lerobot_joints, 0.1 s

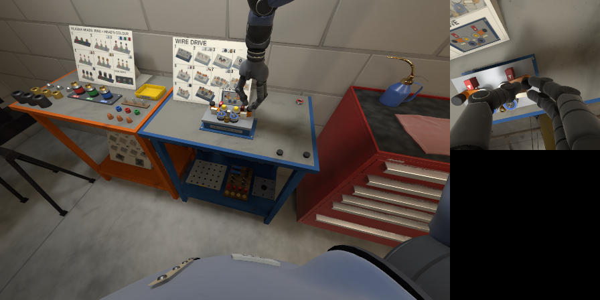R joints 137 24 -139 112 -51 29 -62, 718 -156 125, 0 0 -100, -61 -79 0, 10, tips 0 -17 177, 15 16 178, -15 15 178. Torso joints 605. Base. Camera 132 -10 536, 63 -4 -77, -7 -100 0
{"j1.pos": 136.6, "j2.pos": 23.9, "j3.pos": -139.1, "j4.pos": 112.4, "j5.pos": -50.7, "j6.pos": 29.3, "j7.pos": -62.1, "grip.pos": 6, "thumb_x.pos": 0.0, "thumb_y.pos": -16.9, "thumb_z.pos": 176.6, "index_x.pos": 15.2, "index_y.pos": 15.6, "index_z.pos": 178.2, "middle_x.pos": -15.2, "middle_y.pos": 15.4, "middle_z.pos": 178.3, "t1.pos": 605.2, "forward.pos": 0.0, "left.pos": 0.0, "turn_left.pos": 0.0}

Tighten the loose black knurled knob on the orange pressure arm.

{"j1.pos": 138.3, "j2.pos": 22.3, "j3.pos": -141.9, "j4.pos": 112.8, "j5.pos": -47.3, "j6.pos": 30.0, "j7.pos": -86.1, "grip.pos": 7, "thumb_x.pos": 0.0, "thumb_y.pos": -16.6, "thumb_z.pos": 176.8, "index_x.pos": 15.2, "index_y.pos": 16.0, "index_z.pos": 178.3, "middle_x.pos": -15.2, "middle_y.pos": 15.7, "middle_z.pos": 178.5, "t1.pos": 604.3, "forward.pos": 0.1, "left.pos": -0.1, "turn_left.pos": 0.0}
